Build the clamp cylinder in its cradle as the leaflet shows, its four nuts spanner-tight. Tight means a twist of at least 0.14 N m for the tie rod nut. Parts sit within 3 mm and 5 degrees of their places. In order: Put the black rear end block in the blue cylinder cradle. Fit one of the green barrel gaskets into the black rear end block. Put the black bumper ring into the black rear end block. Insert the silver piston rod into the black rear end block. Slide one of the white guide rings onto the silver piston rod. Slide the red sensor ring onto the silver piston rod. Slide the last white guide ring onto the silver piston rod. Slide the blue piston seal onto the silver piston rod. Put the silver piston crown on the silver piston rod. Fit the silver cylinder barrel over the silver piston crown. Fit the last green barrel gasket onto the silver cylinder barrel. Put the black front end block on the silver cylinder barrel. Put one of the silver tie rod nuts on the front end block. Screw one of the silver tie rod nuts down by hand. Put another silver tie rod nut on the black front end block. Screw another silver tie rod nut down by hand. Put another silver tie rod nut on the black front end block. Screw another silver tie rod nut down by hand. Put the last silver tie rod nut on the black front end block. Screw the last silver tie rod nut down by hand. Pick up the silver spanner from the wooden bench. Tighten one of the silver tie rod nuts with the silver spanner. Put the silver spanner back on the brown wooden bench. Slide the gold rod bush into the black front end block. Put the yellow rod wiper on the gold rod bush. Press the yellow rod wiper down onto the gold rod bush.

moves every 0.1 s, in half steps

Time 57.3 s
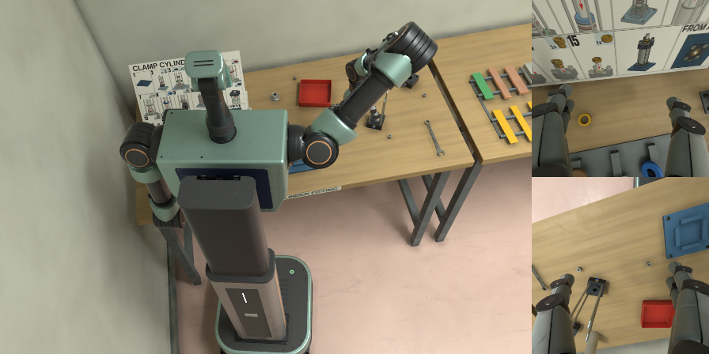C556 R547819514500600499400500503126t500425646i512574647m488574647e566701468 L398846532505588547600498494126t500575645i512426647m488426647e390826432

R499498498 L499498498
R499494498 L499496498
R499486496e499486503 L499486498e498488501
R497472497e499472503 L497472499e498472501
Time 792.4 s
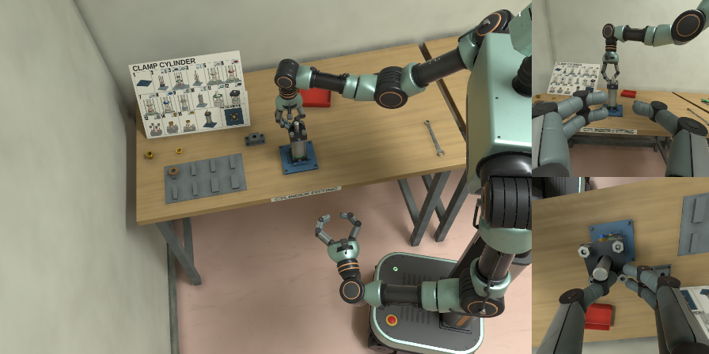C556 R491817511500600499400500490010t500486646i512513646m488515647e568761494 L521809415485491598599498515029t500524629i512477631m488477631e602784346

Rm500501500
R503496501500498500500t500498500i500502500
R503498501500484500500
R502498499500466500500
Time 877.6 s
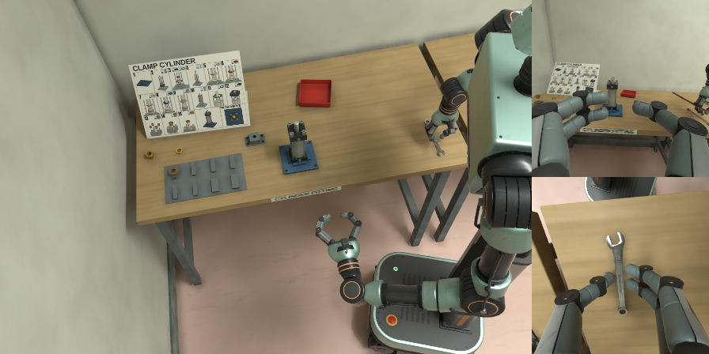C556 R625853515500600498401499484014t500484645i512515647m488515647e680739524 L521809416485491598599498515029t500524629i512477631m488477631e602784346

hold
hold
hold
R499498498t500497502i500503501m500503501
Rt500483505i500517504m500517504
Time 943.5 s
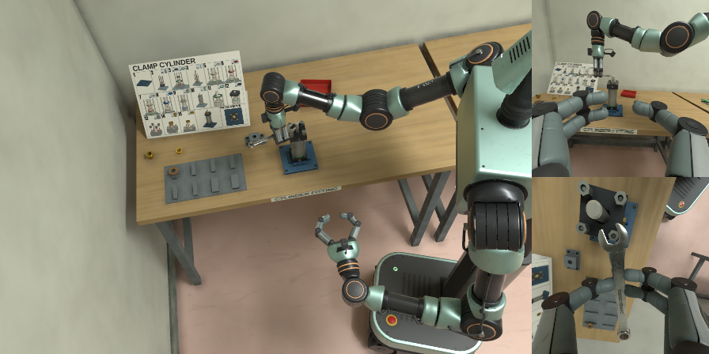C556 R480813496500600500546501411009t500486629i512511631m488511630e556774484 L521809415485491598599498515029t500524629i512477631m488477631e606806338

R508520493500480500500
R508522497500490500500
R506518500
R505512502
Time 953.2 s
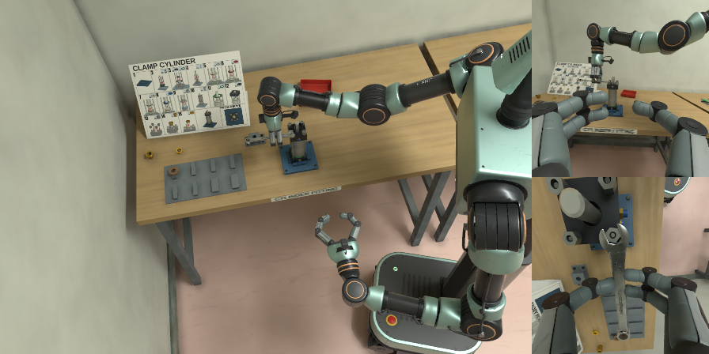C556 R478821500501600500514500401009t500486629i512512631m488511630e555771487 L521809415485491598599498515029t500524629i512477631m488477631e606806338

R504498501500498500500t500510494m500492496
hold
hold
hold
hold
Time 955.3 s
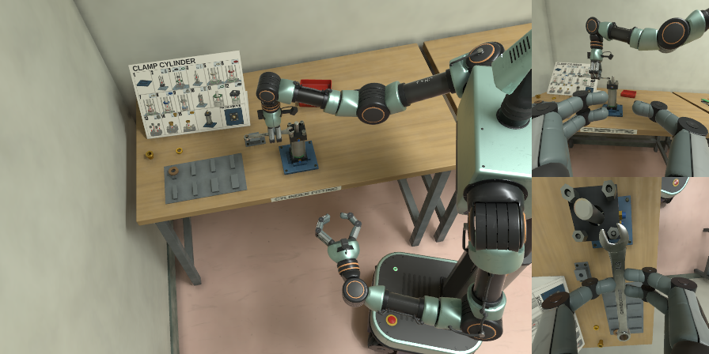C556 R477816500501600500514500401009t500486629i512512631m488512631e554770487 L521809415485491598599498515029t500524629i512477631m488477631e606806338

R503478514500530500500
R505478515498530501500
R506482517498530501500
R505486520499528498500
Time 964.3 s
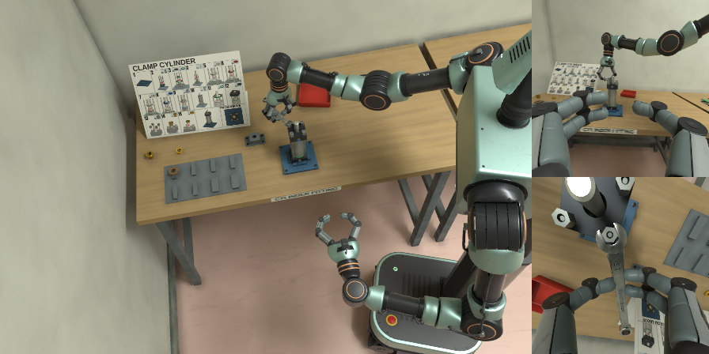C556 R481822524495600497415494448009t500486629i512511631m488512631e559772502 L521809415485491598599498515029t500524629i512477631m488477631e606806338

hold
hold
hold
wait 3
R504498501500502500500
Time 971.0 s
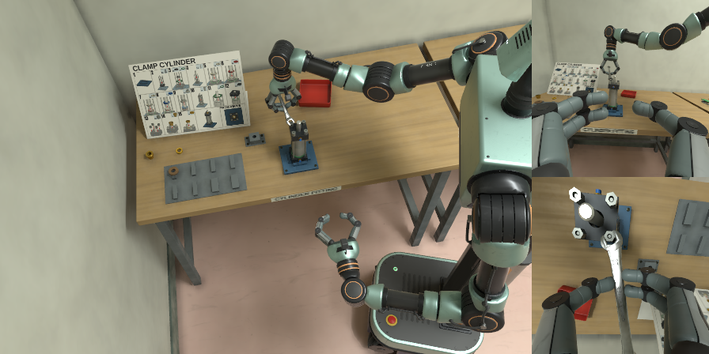C556 R485812525497600493405495469009t500485631i512510630m488511630e562766504 L521809415485490598599498515029t500524629i512477631m488477631e606798341

Re500458500 Le491462516
Re499456498 Le490462514
Re497456499 Le488464515
R504496501e497458499 Le488466513
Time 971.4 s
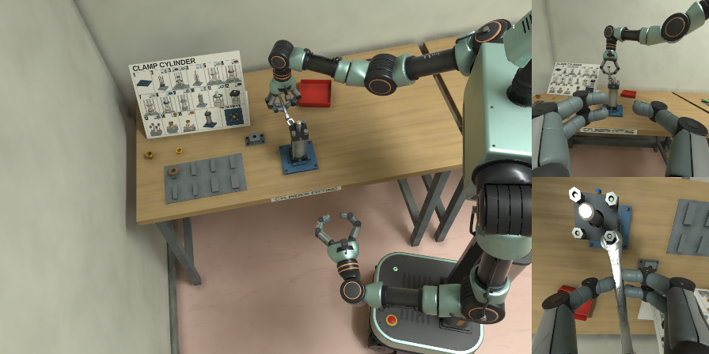C556 R485813525497600493405495469009t500485631i512510630m488511630e562758504 L521809415485490598599498515029t500524629i512477631m488477631e604790343

Rt500511491i500495497m500493497e496462501 Le489470510
Re496466499 Le489474510
Re496472501 L504496501e490480508
R504492501 Le493488505
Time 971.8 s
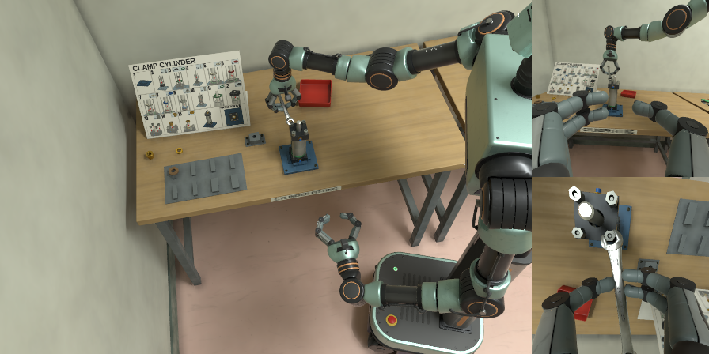C556 R485813525497600493405495469009t500485631i512510630m488511630e562752504 L521809415485490598599498515029t500524629i512477631m488477631e603785345

hold
hold
R503494501 L502496499
hold
R502494499500498500500
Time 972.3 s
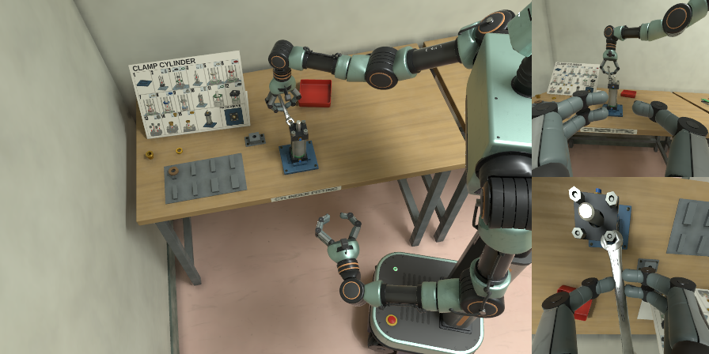C556 R485813525497600493405495469009t500485631i512510630m488511630e562751504 L521809415485491598599498515029t500524629i512477631m488477631e602784345

R503496497500496500500
R501496496498494501500
R501496496498494501500
R499494498500494500500t500511490i500495498m500493497
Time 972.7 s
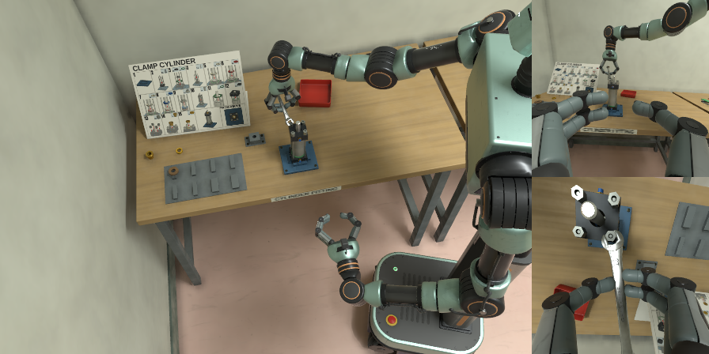C556 R485813525497600493406494466009t500485630i512510630m488511630e561750503 L521809415485491598599498515029t500524629i512477631m488477631e602784345

R501494497499494498500
R501494497499492498500
R501496497500494500500
R501496497500494500500
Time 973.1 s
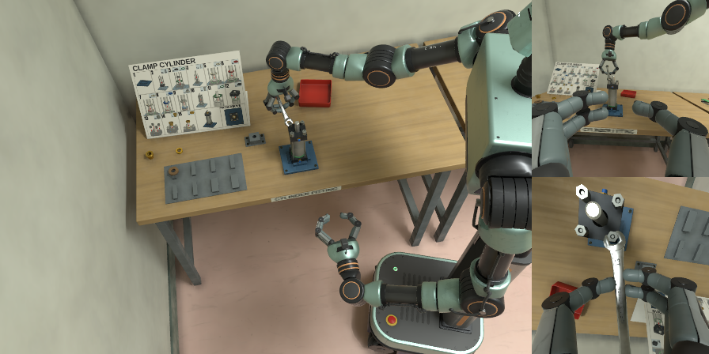C556 R484813524498600493408495461008t500486629i512511631m488511630e560748503 L521809415485491598599498515029t500524629i512477631m488477631e602784345

R501496497498494501500
R501496497498494501500
R502496499500494500500
R501496497
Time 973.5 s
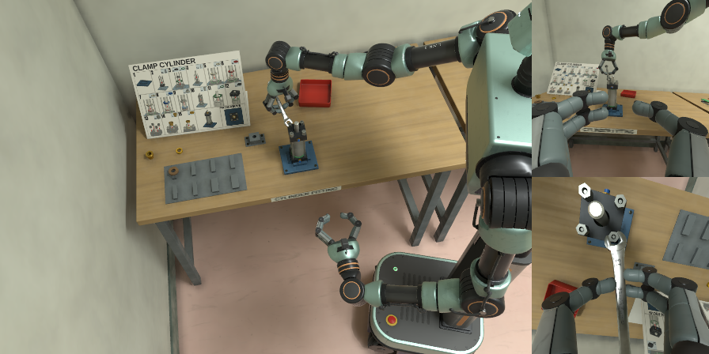C556 R483813524498600492410495457008t500487629i512512631m488511631e559747503 L521809415485491598599498515029t500524629i512477631m488477631e602784345

R501496497500498500500
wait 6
Rt500510493i500492497
hold
hold
hold
R504494499t500508494i500493497m500494497
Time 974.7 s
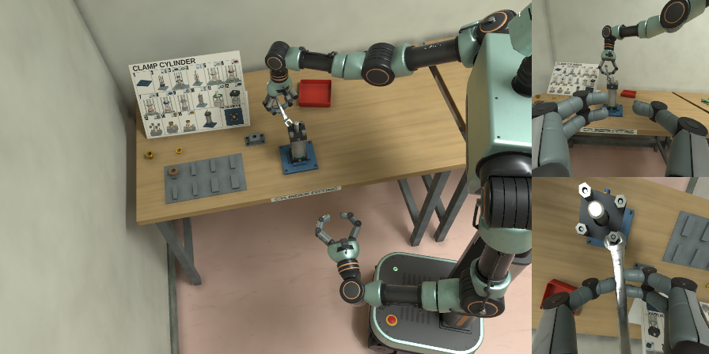C556 R483813524498600492410495456008t500486629i512512631m488511631e559746503 L521809415485491598599498515029t500524629i512477631m488477631e602784345

R503492501i500494497
R501492502m500495498
R499492504t500507495i500494498
R498492505
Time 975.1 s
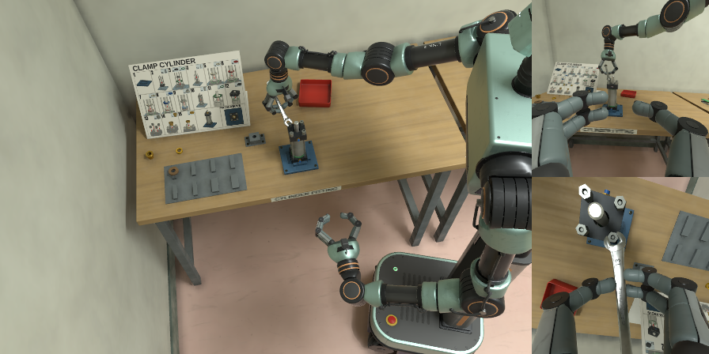C556 R483812524498600492410495456008t500486629i512512631m488511631e558746503 L521809415485491598599498515029t500524629i512477631m488477631e602784345

R498490505
R498488507
R496486508
R496486508
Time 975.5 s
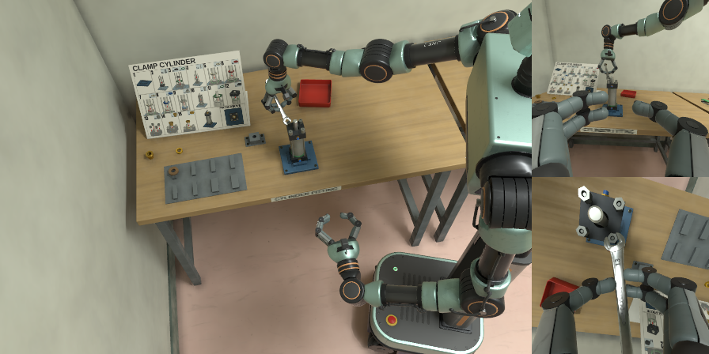C556 R482812525498600492410495456008t500486629i512511631m488510631e557743504 L521809415485491598599498515029t500524629i512477631m488477631e602784345

R496484508
R498486507
R501490504
hold
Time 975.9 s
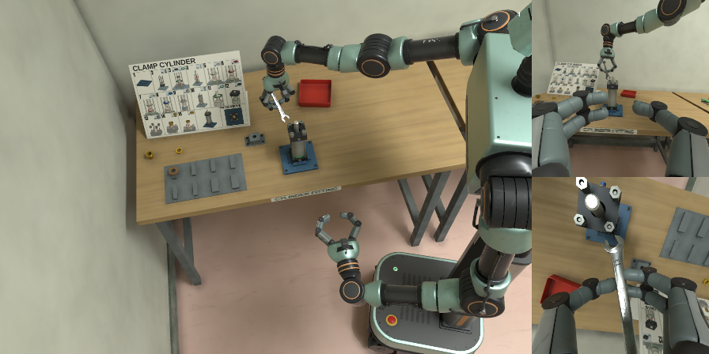C556 R481810527498600492410495456007t500487628i512512632m488509631e555739505 L521809415485491598599498515029t500524629i512477631m488477631e602784345

Rt500507497i500491496m500496498
hold
Ri500490494
hold
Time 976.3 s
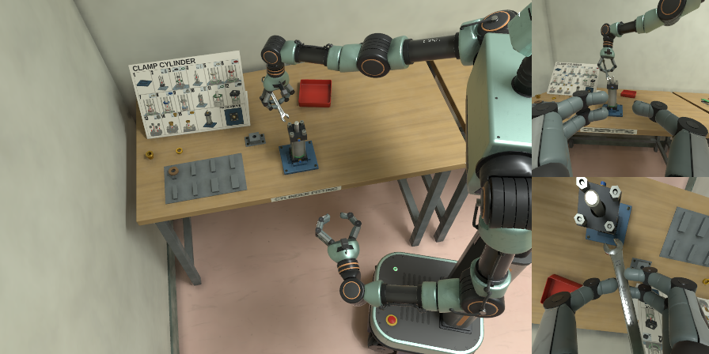C556 R481809527498600492410495456005t500488628i512513633m488507630e555739505 L521809415485491598599498515029t500524629i512477631m488477631e602784345

hold
hold
hold
R506496498i500489493m500499500
hold
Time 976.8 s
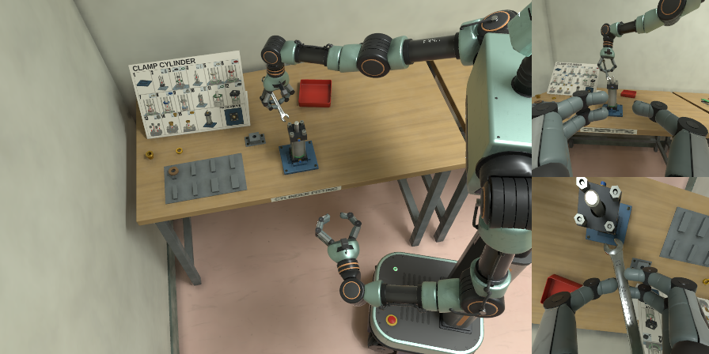C556 R481809527498600492410495456005t500488628i512513633m488507630e555739505 L521809415485491598599498515029t500524629i512477631m488477631e602784345

hold
hold
R509496501500504500500
R513496502502508499500t500505498i500488492
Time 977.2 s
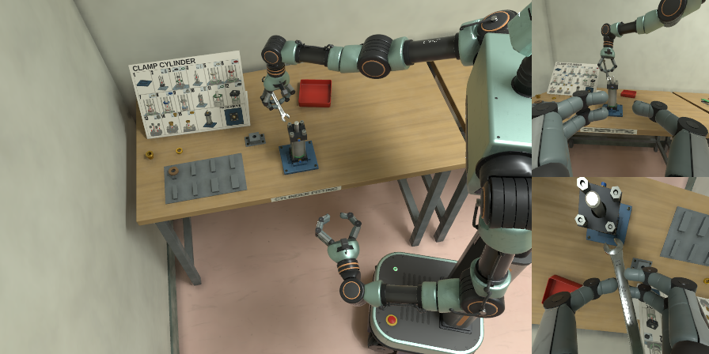C556 R481809527498600492409495458005t500488628i512513633m488507630e556740505 L521809415485491598599498515029t500524629i512477631m488477631e602784345

R520496504502516499500
R525494506502520499500
R533496510504526499500
R536498511503530497500
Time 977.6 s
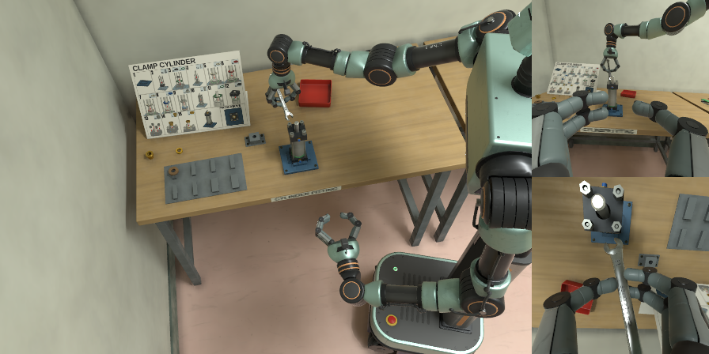C556 R486809528498600495404497473005t500488628i512512632m488507630e561749505 L521809415485491598599498515029t500524629i512477631m488477631e602784345

R536500513503532497500
R536500513503534497500
R536502513504534499500
R536500513504534499500
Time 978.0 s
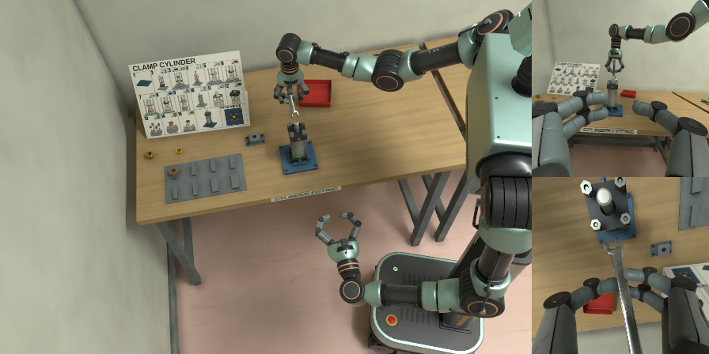C556 R492810531499600497400498494005t500488628i512512632m488507630e568756506 L521809415485491598599498515029t500524629i512477631m488477631e602784345

R539500514499534498500
R539502516498534501500i500488491
R537504521494534502500
R535506522493532505500
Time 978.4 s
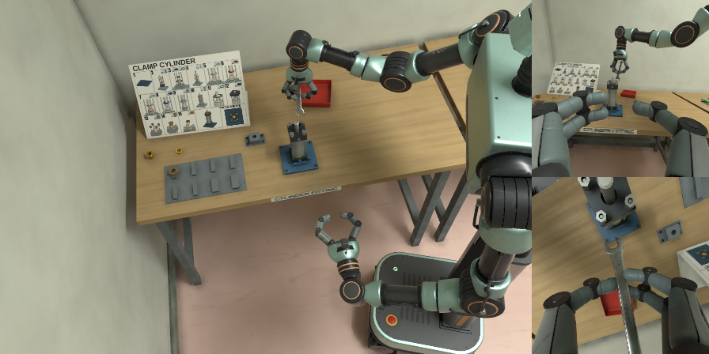C556 R500811535497600496402498522005t500488628i512512632m488507630e575761509 L521809415485491598599498515029t500524629i512477631m488477631e602784345

R536508525491532505500
R539512527490532508500
R536510525488532508500
R536510524488530508500m500501500
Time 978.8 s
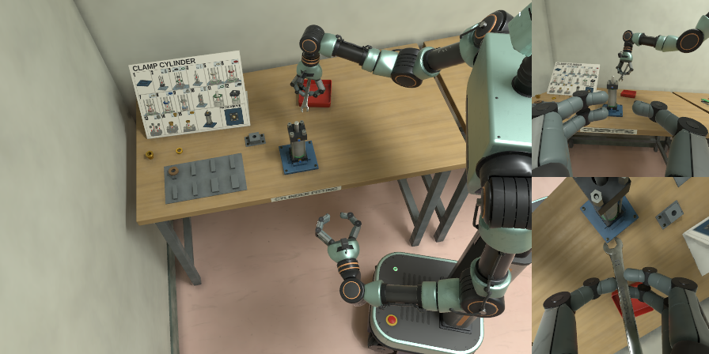C556 R506813539491599491409496541005t500488629i512512632m488507630e585765516 L521809415485491598599498515029t500524629i512477631m488477631e602784345

R536512525488532508500
R536514525490530508500
R534514524490530508500
R536514524488532508500
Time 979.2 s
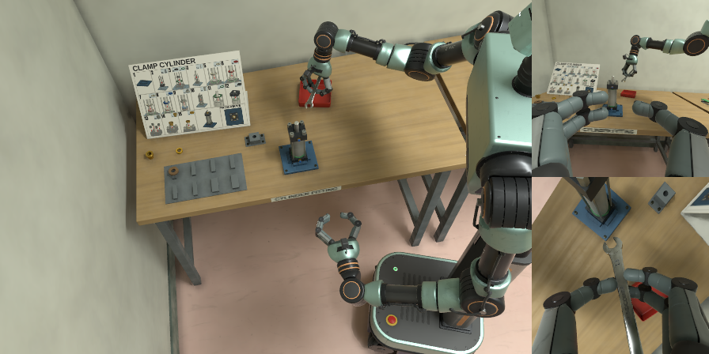C556 R514817545482597486423495563005t500488629i512512632m488508630e596766523 L521809416485491598599498515029t500524629i512477631m488477631e602784345

R536512524488532508500
R536512524490530508500
R538514523490530508500
R537514521489530510500
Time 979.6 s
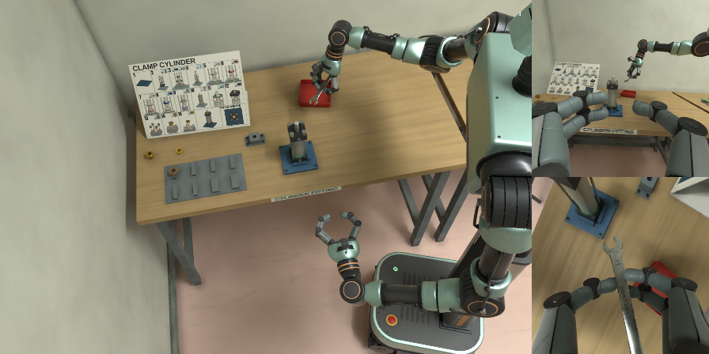C556 R521820551472595483440496580006t500488629i512512631m488508631e608766529 L521809416485491598599498515029t500524629i512477631m488477631e602784345

R536516524489532512500
R531518523492530513500
R529520524493528515500
R529522522491528518500
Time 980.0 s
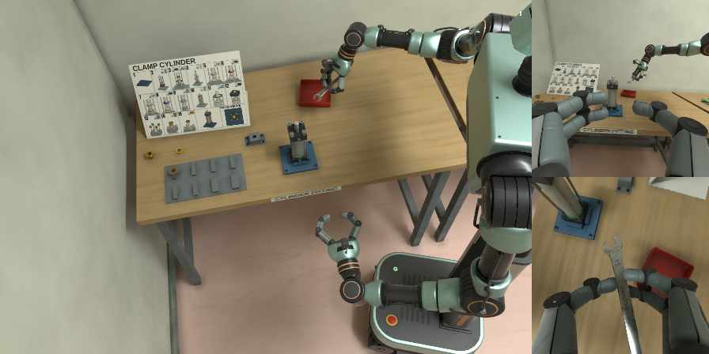C556 R526824556459590485459497591006t500488629i512512631m488508631e621763534 L521809416485491598599498515029t500524629i512477631m488477631e602784346

R528524520493526522500
R526526519495526523500
R524526519495526523500
R524524519495526521500
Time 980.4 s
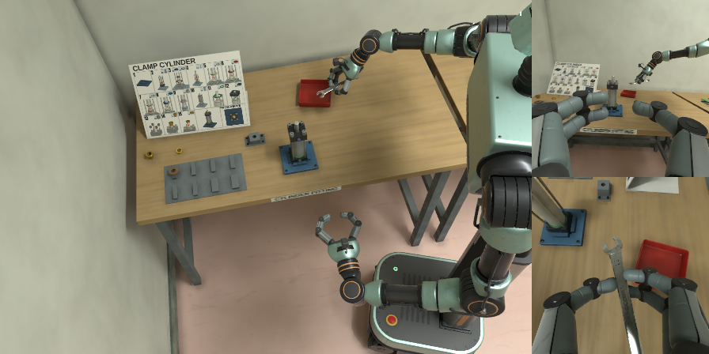C556 R531830561443582490477496597006t500488629i512512631m488508631e633761536 L521809416485491598599498515029t500524629i512477631m488477631e602784346

R524526519495526521500t500505498i500488492m500499500
R524528519495526523500
R524528519495524523500
R524528519497524522500
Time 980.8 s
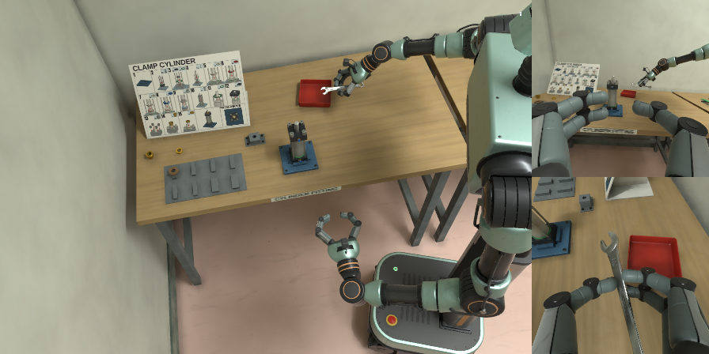C556 R535836566430571499496498600004t500487630i512508628m488508631e640761534 L521809416485491598599498515029t500524629i512477631m488477631e602784346

R526530520495526523500t500507496m500498499
R526530520495526523500i500495499
R524528519496526520500t500507496i500497501m500496498
R523528517496524518500
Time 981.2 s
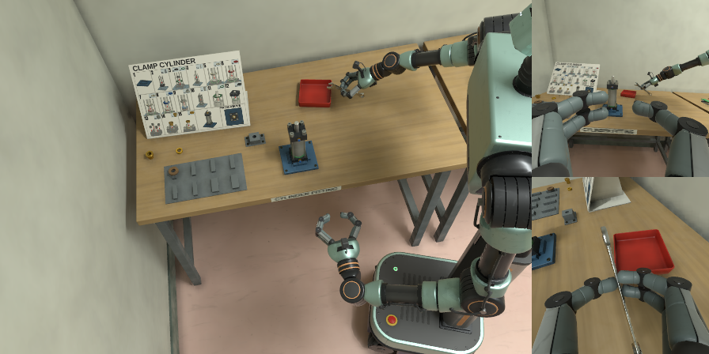C556 R540841570421561509513501599001t500488630i512505626m488508631e643764529 L521809416485491598599498515029t500524629i512477631m488477631e602784346

R520536514497520516500
R515544512498516513500t500508496m500495498
R509548507
R501544504499504504500
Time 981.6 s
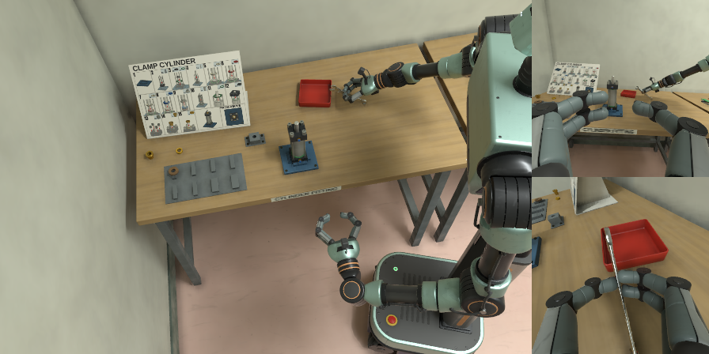C556 R543850573418554517524505597000t500489630i512505627m488507631e639770524 L521809416485491598599498515029t500524629i512477631m488477631e602784346

R496534501
R497522499
R500510500502500499500
hold
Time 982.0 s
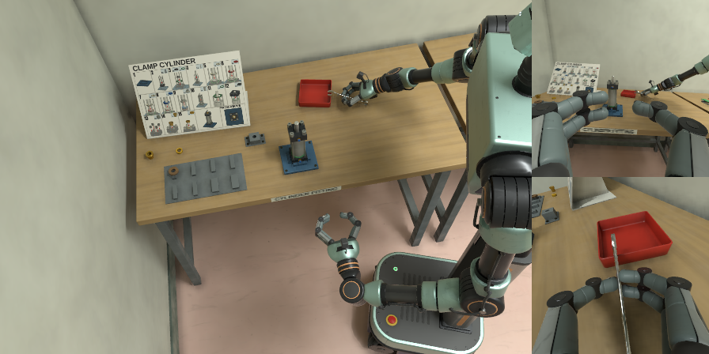C556 R542856574417553518524504597000t500490630i512506629m488507631e632773522 L521809416485491598599498515029t500524629i512477631m488477631e602784346

R501498497
hold
hold
Rt500507495i500496499
hold
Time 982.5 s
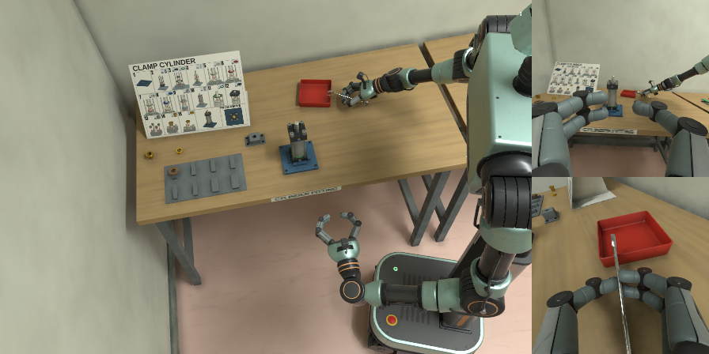C556 R542856573418554518524504597000t500490630i512506629m488507631e632773522 L521809416485491598599498515029t500524629i512477631m488477631e602784346

hold
R499496498
hold
hold
